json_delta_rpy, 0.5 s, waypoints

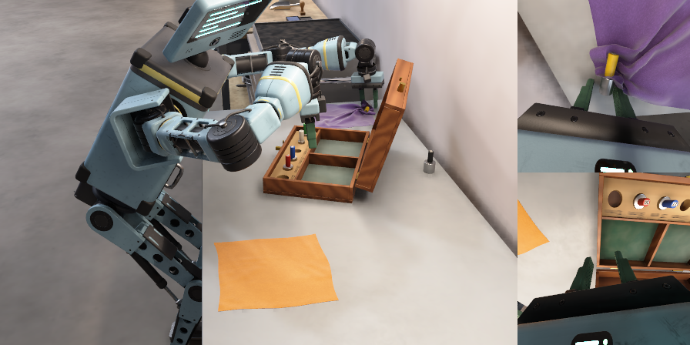R 480 -209 172, 10 1 -99, -13 99 0, 40. L 673 449 20, 12 2 -99, -96 27 -11, 36. Base. Camera 527 -1570 794, -12 88 -47, 99 12 -4

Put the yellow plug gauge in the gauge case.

{"right": {"position": {"x": 0.1, "y": 0.0, "z": 0.0}}, "left": {"position": {"x": -2.4, "y": -2.6, "z": -0.5}, "rotation": {"roll": -0.1, "pitch": 0.0, "yaw": 0.0}, "grip": 0.26}, "base": {"forward": 0.1, "left": 0.1, "turn_left": 0.0}}
